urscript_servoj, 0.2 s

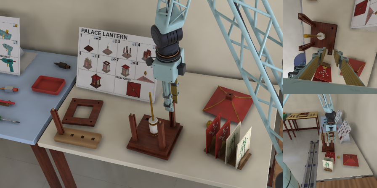R joints 43 43 115 0 22 -39, 536 -472 187, 0 0 -100, -7 -100 0, 38. Torso joints 235. Base. Camera 166 568 1318, 31 -65 -70, -94 -34 -10
servoj([0.7507, 0.7537, 2.0088, -0.0003, 0.3839, -0.6848])
rq_move(200)
set_torso([0.235])
set_base([0.000, 0.000, 0.0000])

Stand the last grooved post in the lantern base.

servoj([0.7500, 0.7211, 2.0062, -0.0003, 0.4186, -0.6840])
set_base([0.000, 0.000, 0.0001])
